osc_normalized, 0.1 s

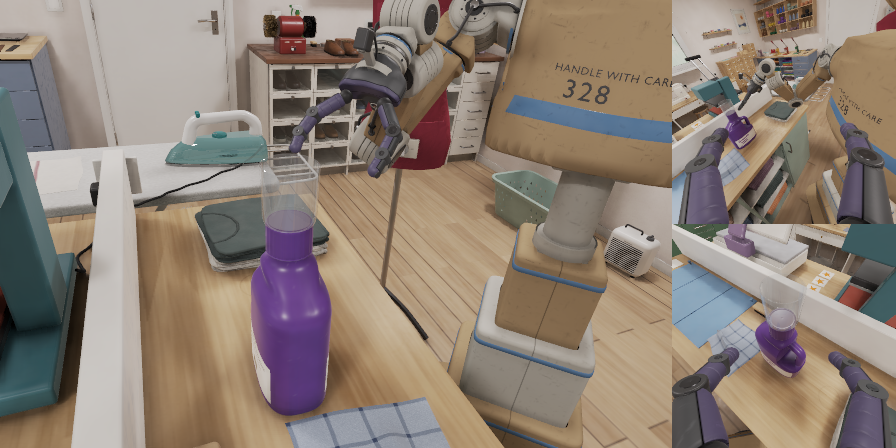R 477 -365 303, 75 -13 -65, -17 -98 0, 105, tips 0 -61 145, 0 61 146. L 300 114 484, -12 -95 -29, -98 16 -14, 126, tips 0 75 146, 0 -74 147. Camera 991 -159 519, -81 -31 -50, -39 92 6

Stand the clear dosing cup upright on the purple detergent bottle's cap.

[0.000, 0.000, 0.000, 0.000, 0.000, 0.000, -0.67, 0.000, 0.000, 0.000, 0.000, 0.000, 0.000, 0.000, 0.000, 0.000, 0.000, 0.000, 0.000, -1.00, 0.000, 0.000, 0.000, 0.000, 0.000, 0.000]
